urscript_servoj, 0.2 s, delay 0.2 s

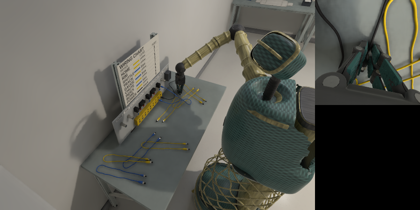R joints 125 61 33 115 -84 -61 -72, 634 -397 18, 0 1 -100, -90 -44 0, 12. Torso joints 600. Base. Camera 192 824 1109, 35 -63 -70, -90 -44 -5
servoj([2.1860, 1.0644, 0.5831, 2.0068, -1.4690, -1.0631, -1.2546])
rq_move(227)
set_torso([0.600])
set_base([0.000, 0.000, 0.0000])

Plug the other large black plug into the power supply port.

servoj([2.2392, 1.0718, 0.5814, 2.0205, -1.4417, -1.1017, -1.2614])
rq_move(255)
set_base([0.000, 0.000, -0.0004])
